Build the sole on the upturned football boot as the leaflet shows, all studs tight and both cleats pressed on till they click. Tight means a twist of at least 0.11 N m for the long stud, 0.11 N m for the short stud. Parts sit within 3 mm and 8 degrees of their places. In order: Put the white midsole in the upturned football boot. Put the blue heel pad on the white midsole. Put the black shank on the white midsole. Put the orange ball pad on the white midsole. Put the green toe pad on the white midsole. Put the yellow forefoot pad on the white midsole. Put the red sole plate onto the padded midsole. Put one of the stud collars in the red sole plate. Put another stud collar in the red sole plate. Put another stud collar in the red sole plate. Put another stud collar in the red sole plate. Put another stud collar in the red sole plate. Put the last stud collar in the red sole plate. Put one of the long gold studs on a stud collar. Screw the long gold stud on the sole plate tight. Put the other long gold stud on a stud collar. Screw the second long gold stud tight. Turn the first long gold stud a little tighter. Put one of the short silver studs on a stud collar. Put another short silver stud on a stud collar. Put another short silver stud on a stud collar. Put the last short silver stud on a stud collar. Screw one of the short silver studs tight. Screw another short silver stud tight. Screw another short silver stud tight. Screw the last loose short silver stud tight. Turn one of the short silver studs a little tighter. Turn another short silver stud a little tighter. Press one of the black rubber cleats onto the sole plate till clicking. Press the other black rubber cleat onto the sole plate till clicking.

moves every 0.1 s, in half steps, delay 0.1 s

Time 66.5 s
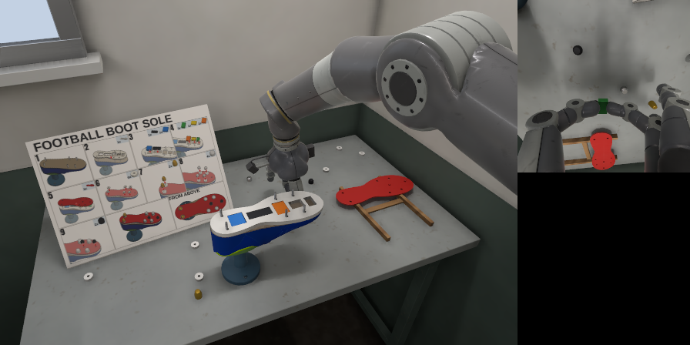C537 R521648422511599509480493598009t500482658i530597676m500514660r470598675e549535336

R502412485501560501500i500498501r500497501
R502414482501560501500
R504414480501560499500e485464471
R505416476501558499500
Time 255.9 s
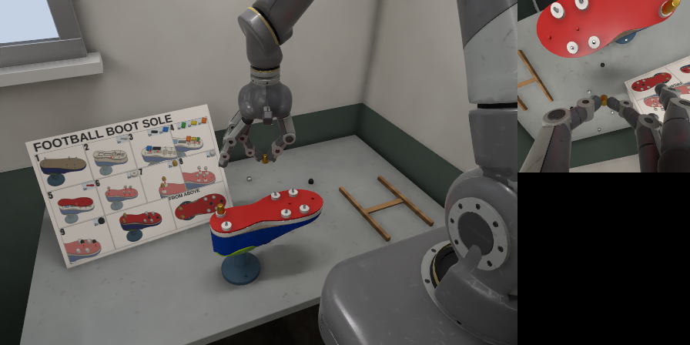C537 R504611417500600501400500502008t500484676i530595676m500515678r470594676e552479355

R458476414497434500500
R456488413499436499500
R455496411499436499500
R457502410497436500500
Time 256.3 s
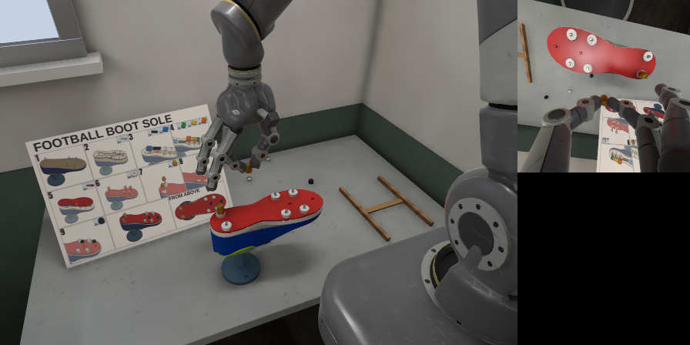C537 R494604396500600501415501448008t500484676i530595676m500515678r470594676e552474345

R459510410499436501500
R465518419499442501500
R469524433497450500500
R478526455497462500500
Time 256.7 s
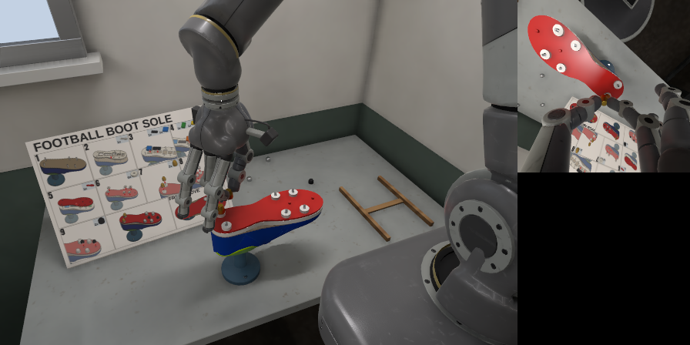C537 R485606377500600501448501414008t500484676i530595676m500515678r470594676e551473341

R490524480500478500500
R496516496501490501500
R500508500
hold
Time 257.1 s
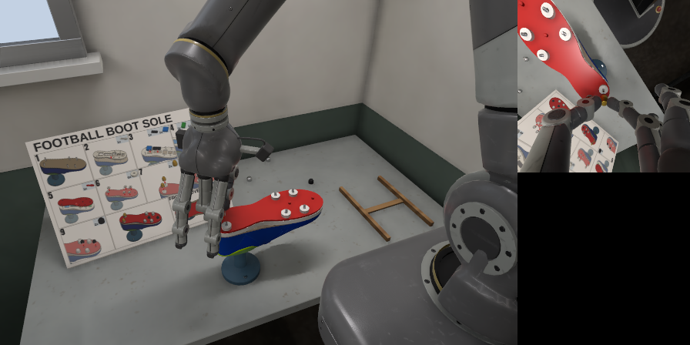C537 R482611371500600500466501406008t500484676i530595676m500515678r470594676e548474343

hold
hold
hold
R501500499
R504502499
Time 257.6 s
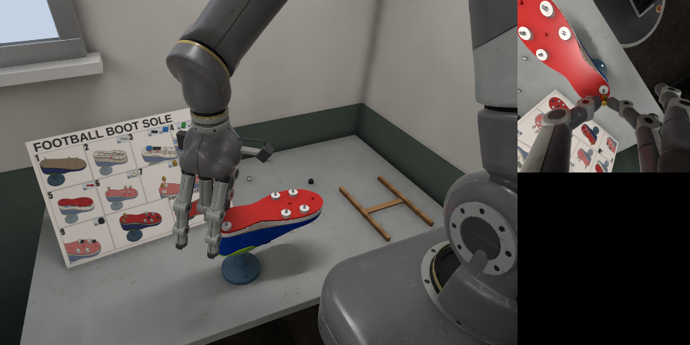C537 R482612371500600500466500406008t500484676i530595676m500515678r470594676e548474344

R507504499
R509506498
R509506498
R507506496
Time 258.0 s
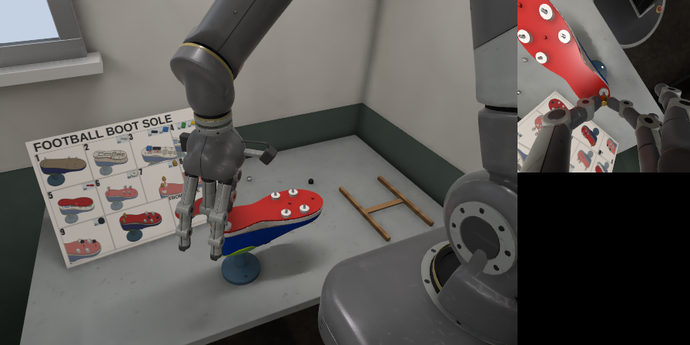C537 R484613370500600500466500406008t500484676i530595676m500515678r470594676e548474343

R504508499
R500508500
R500508500
R500508500
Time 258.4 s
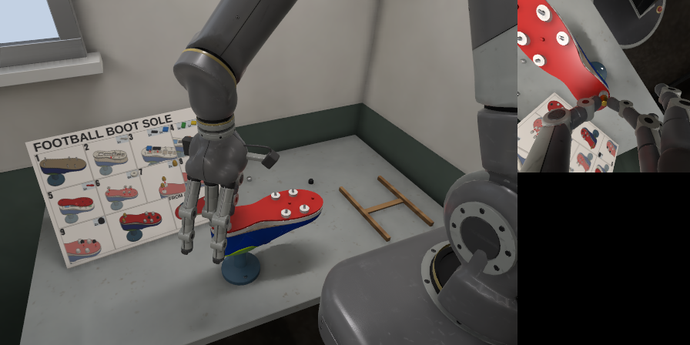C537 R484614370500600500466500406008t500484676i530595676m500515678r470594676e548474344

R500508500
hold
R500498500
hold
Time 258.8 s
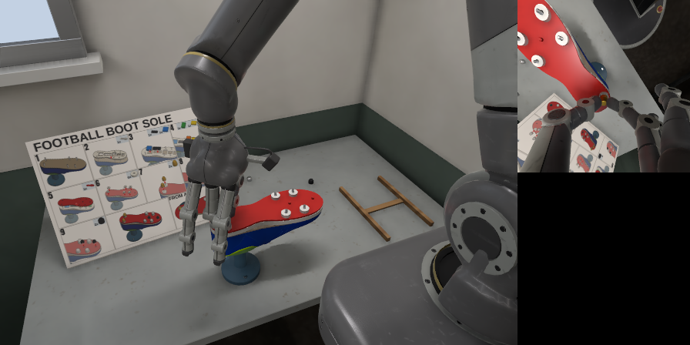C537 R484615370500600500466500406007t500484676i530595676m500514677r470594676e548475345

hold
hold
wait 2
R496500498500516500500
R494500497500536500500
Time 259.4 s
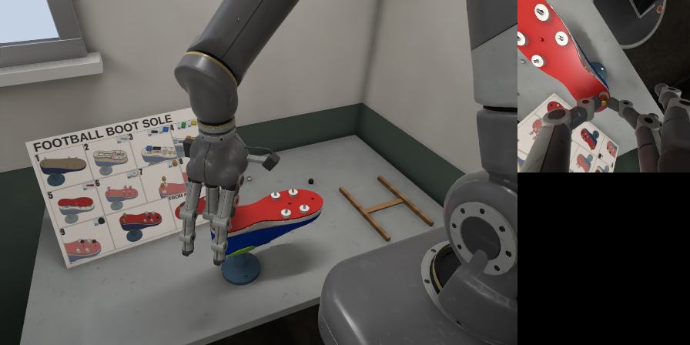C537 R484615370500600500465500406007t500484676i530595676m500514677r470594676e548475345

R493500498500564500500
R493500498500588500500
R494500500500600500500
R494502500500604500500m500488496
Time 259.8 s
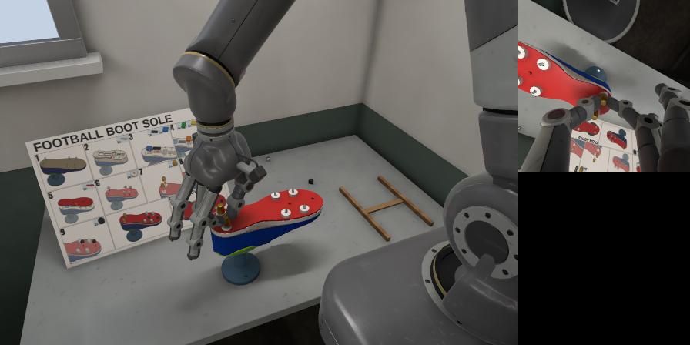C537 R484615370500600500428501430007t500484676i530595676m500514677r470594676e545474342

R494500500501604501500
R496500501501602501500
R496500501499602501500
R496500501499602501500
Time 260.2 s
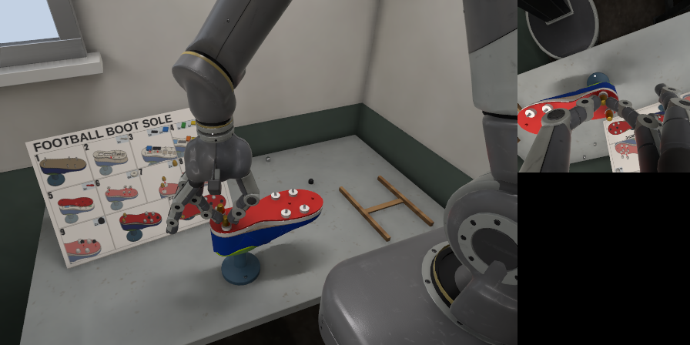C537 R484615370500600500401500511007t500483676i530595676m500513677r470594676e543474339

R496500501501602501500
R496500501501602501500
R496502501500602500500
R496502501500604500500
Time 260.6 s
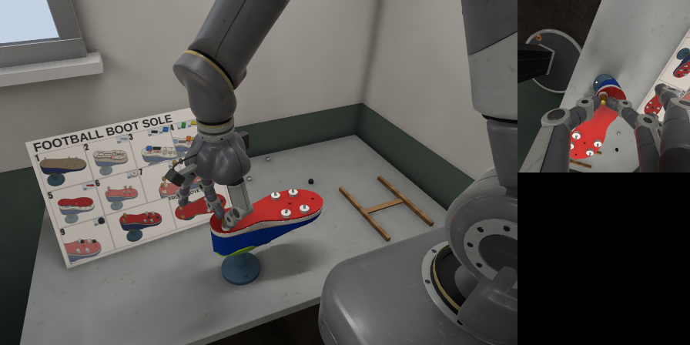C537 R484615370500600500437500578007t500483676i530595676m500513677r470594676e541473335

R497500500500602500500
R499500501500602500500
R499502501500602500500
R499502501501604501500
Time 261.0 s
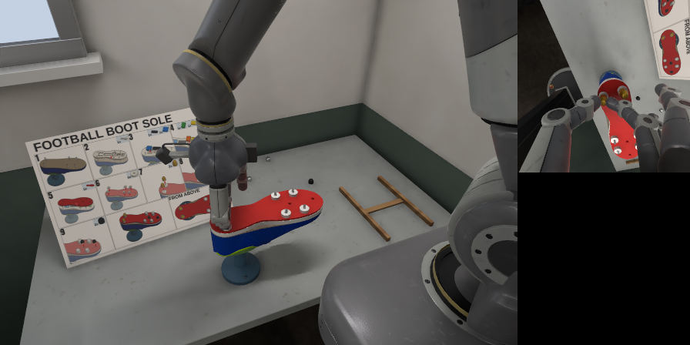C537 R484615370500600499510501600007t500483676i530595676m500513678r470594676e538473333

R500502500501604501500
R499502499500602500500
R499502499500602500500
R499502499500602500500
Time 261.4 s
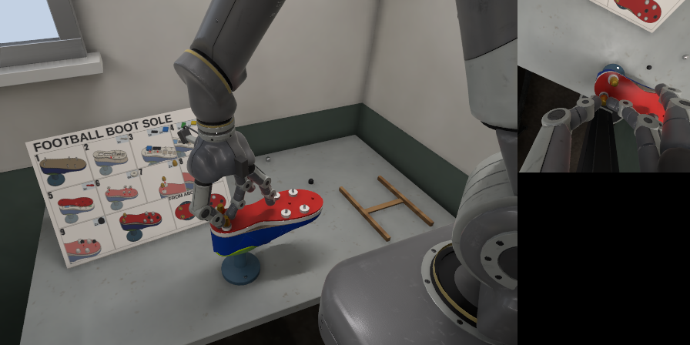C537 R484615370500600500577500564007t500484676i530595676m500514678r470594676e536473329

R500502500500602500500
R500502500500604500500
R499502499500602500500
R500502497500602500500
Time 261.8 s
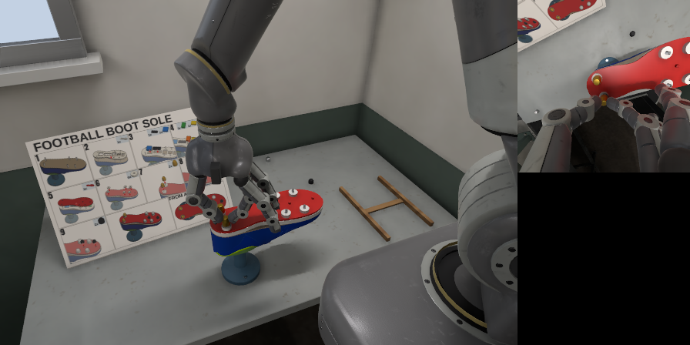C537 R484615370500600500600500490007t500484676i530595676m500515678r470594676e534473326

R499502499500602500500
R497502497500594500500
R497502497500558500500
R497502497500520500500
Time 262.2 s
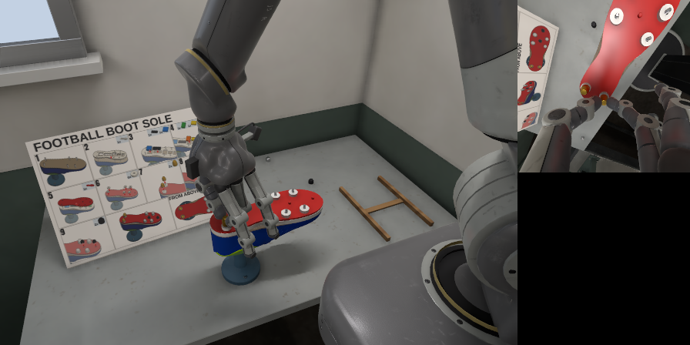C537 R484615370500600500573500431007t500484676i530595676m500515678r470594676e531473323

hold
hold
R500502497500480500500t500508497m500490496
R500502497500456500500t500503499m500497499
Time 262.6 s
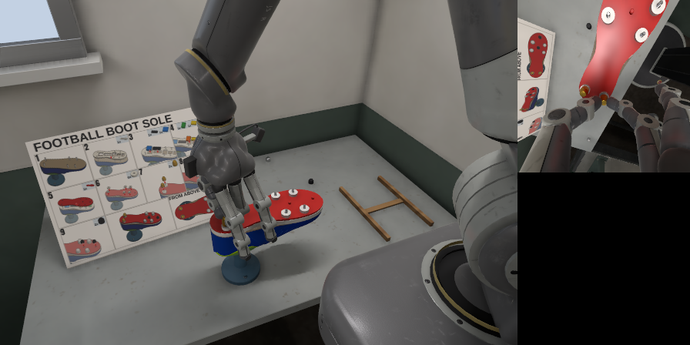C537 R484615370500600500566500425007t500484676i530595676m500514678r470594676e531473323

R500502497500428500500t500499500m500501500
R500502497500404500500t500498500m500502500
R500502497500394500500t500497500m500503500
R500502500500392500500t500496500m500504500
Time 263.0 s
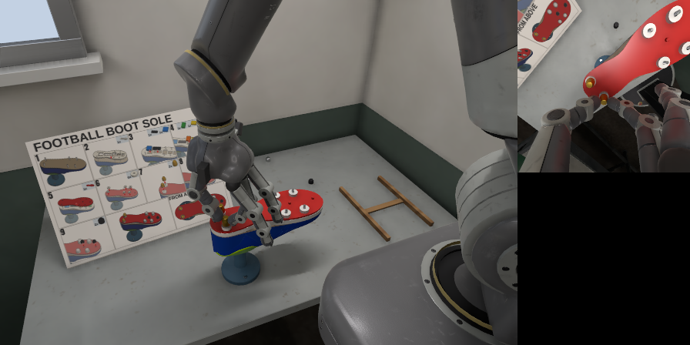C537 R484615370500600500597500476011t500482676i530595676m500516678r470594676e533473325

R500500503499394499500
R500498503499394499500i500504498m500501500r500504498
R501500501500394500500i500515492r500515492
R500500500499394501500i500520488r500517491
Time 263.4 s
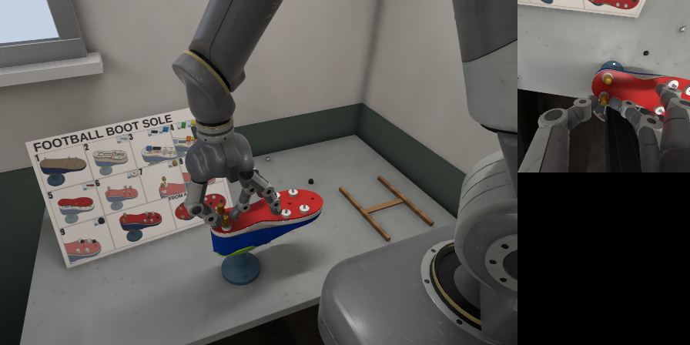C537 R484616370500600500583500555017t500479676i530597675m500519678r470596675e535473328

R500500500499394501500i500519488r500516490
R499500501500396500500i500515489r500514490
R500500500500396500500r500512491
R500500500500394500500i500506495r500510492
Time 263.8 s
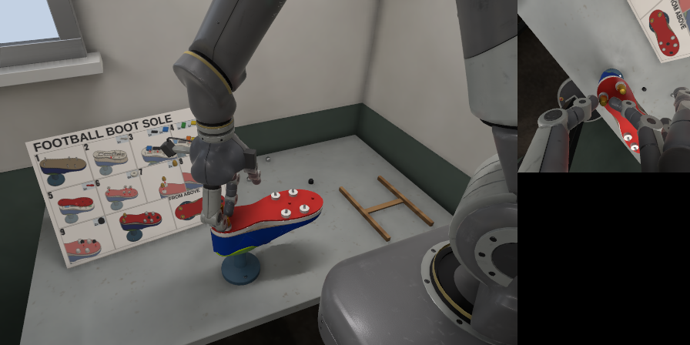C537 R484616370500600500518500598017t500479676i530619661m500519678r470616663e537473331

R500500500500394500500i500504497
R499500501500396500500
R497500500500396500500m500501501
R499500499499394499500r500501500
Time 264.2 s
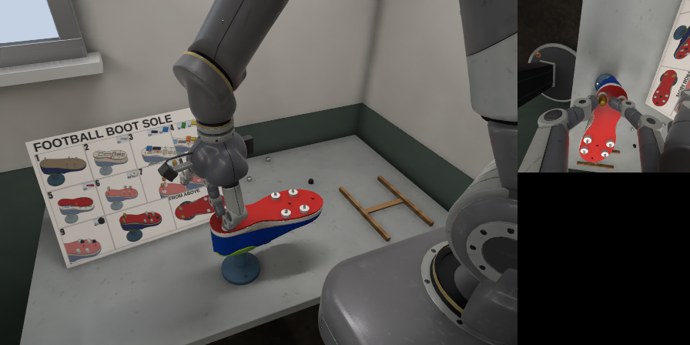C537 R484616370500600501440500580017t500479676i530625657m500519678r470624657e540473334

R500500500499394499500m500501500
R500500500500396500500
R500500500500396500500
R500500500500394500500
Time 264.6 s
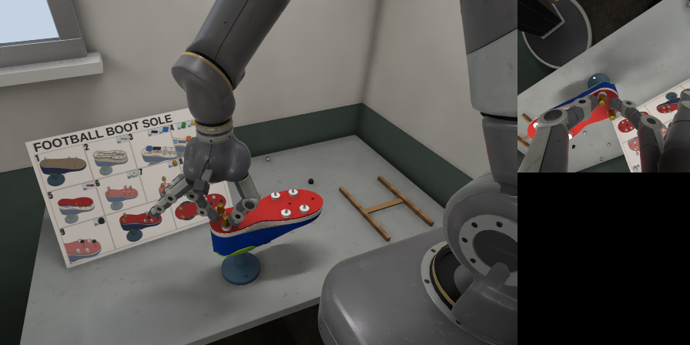C537 R483616370500600500402500522018t500479676i530625657m500519678r470625657e542473338

R500500500500394500500
R501500499500396500500t500500499
R501500499500396500500
R501500499499394499500
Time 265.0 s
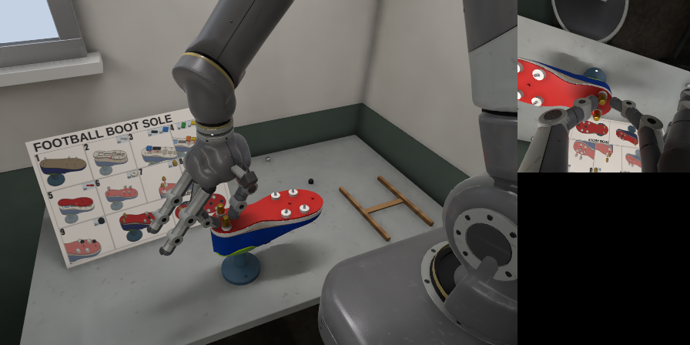C537 R484616370500600501423500436018t500479676i530625657m500520678r470625657e545474341

R500500500499394499500
R501500501500396500500
R503500500500396500500
R501502499500402500500
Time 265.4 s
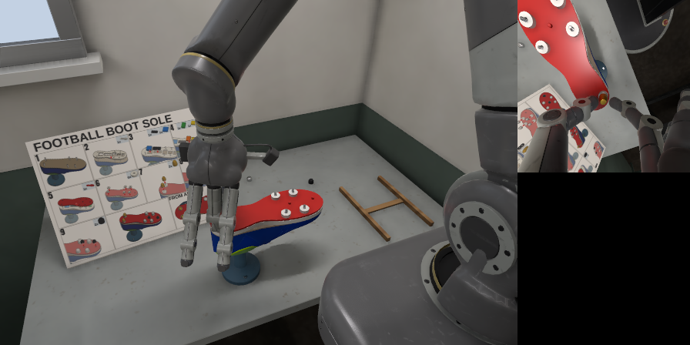C537 R484616370500600500494500400018t500479675i530625657m500520678r470625657e548475346

R500500500500440500500
R500500500500480500500
hold
hold
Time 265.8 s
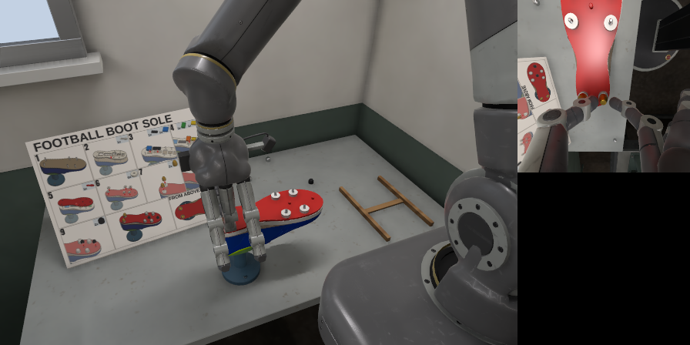C537 R484616370500600500531500405018t500479675i530625657m500520678r470625657e550476349

Rt500503500m500496500
Rt500504500m500495500
Rm500495500
Rt500504501m500495500
Rt500499500m500498500
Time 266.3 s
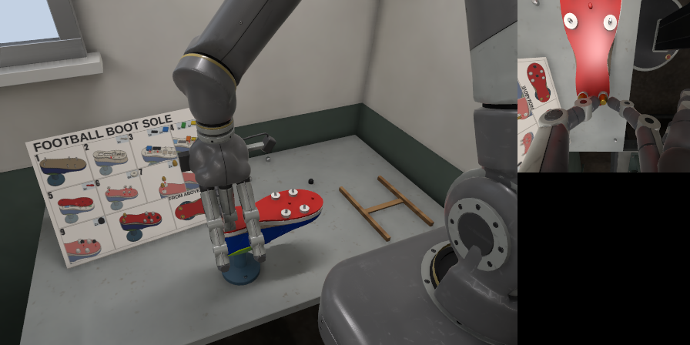C537 R484616370500600500531500405012t500481675i530625657m500516678r470625657e550476349

Rt500502499i500499501m500495498r500499501
Rt500506497i500495505m500489495r500496504
Rt500509496i500493506m500486493r500491507
Ri500491507m500487494r500491507
R500498500500502500500t500509497i500491507m500487495r500492506
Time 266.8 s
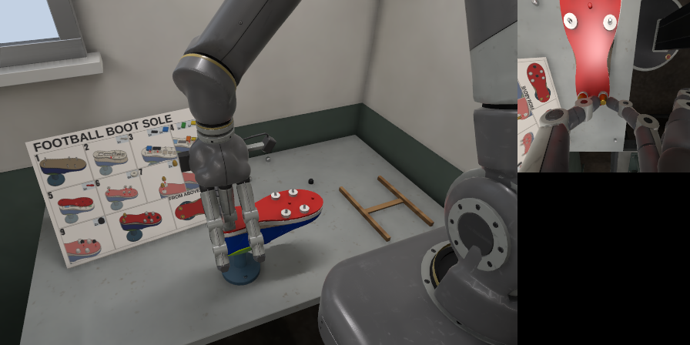C537 R484616370500600500530500405009t500482675i530620661m500514677r470620661e550476349

R500498500500506500500i500494505r500492506
R500498500500518500500i500497502r500492505
R500498500500536500500r500492505
R500498500500566500500i500498501r500492505
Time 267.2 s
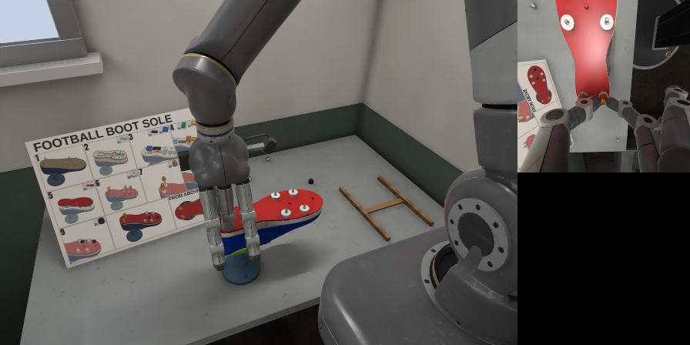C537 R484616370500600500524500403008t500483675i530609670m500514678r470610668e549476348

R500498500500592500500i500497502r500492505
R500500500500604500500
R500500500500606500500i500496502
R501500499500606500500i500498501
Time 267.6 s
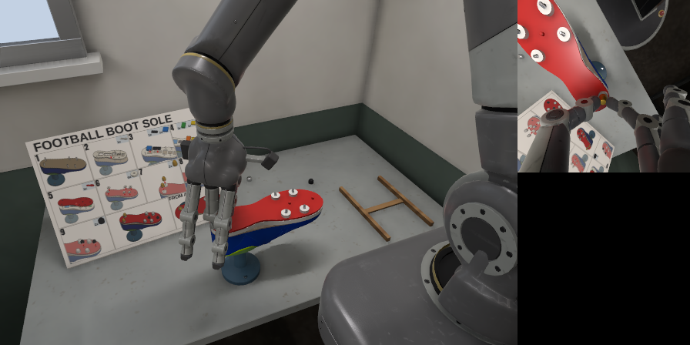C537 R484616370500600500462500408008t500482675i530607671m500513678r470601674e547475345

R501500499500606500500
R500500500500606500500i500497501
R499500499500606500500
R499500499500606500500
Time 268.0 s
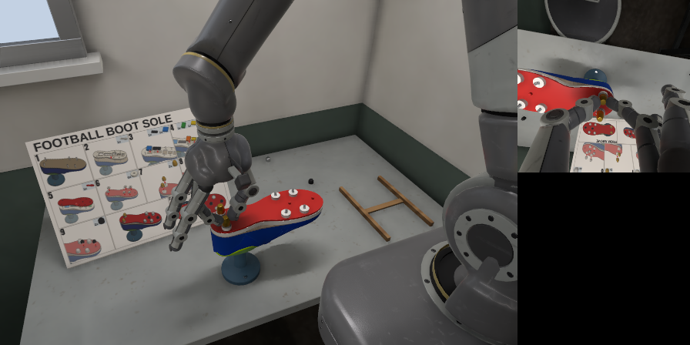C537 R484616370500600500406500465008t500482675i530603673m500513678r470600675e544474340

R499500499500606500500i500495502
R499498499500606500500
R499498499500604500500i500495502
R499500499500604500500
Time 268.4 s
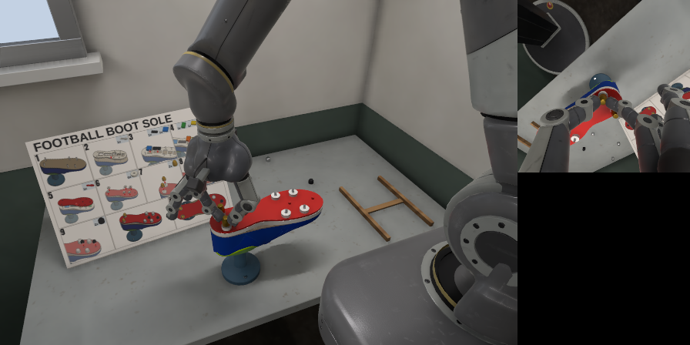C537 R484616370500600500410500544008t500482676i530598675m500513678r470600675e541473337

R499500499500606500500
R497498497500606500500
R497500497501606501500
R497500497501606501500
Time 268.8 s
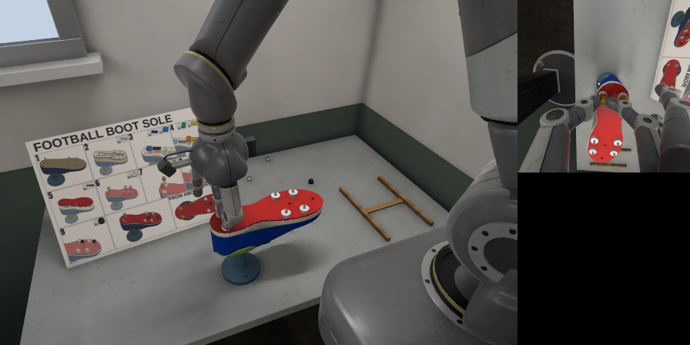C537 R484616370500600500461501592008t500482675i530595676m500513678r470600675e539473334

R499498499500604500500
R497500500500604500500
R497500500500606500500
R497498500500606500500
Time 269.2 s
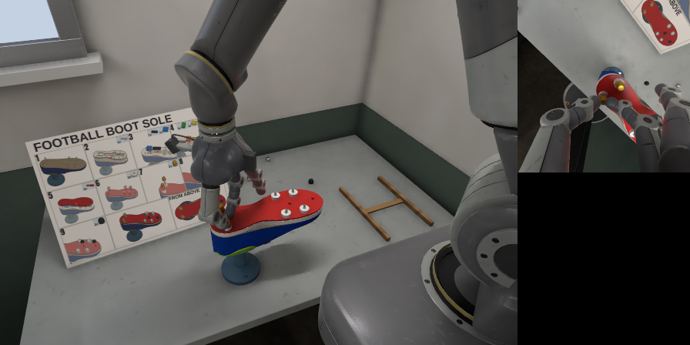C537 R484616370500600500549500587008t500483675i530595676m500514678r470600675e537473330

R497500500500606500500
R497500500501606501500
R497500500503606500500
R497500500500606500500
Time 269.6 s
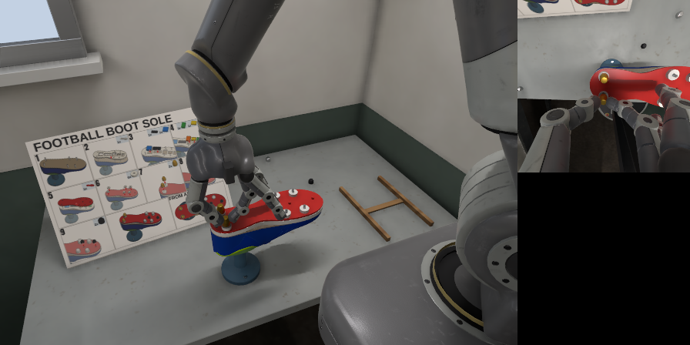C537 R484616370500600500597500524008t500483675i530595676m500514678r470600675e534473327

R499500501500604500500
R499500501500604500500
R500500500500598500500
R500500500500562500500
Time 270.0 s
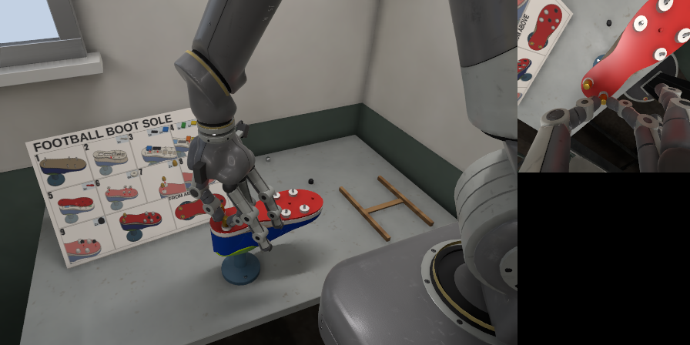C537 R484616370500600500589500455008t500483675i530595676m500514678r470600675e532473324

hold
hold
hold
R501500501500480500500t500504498m500493497
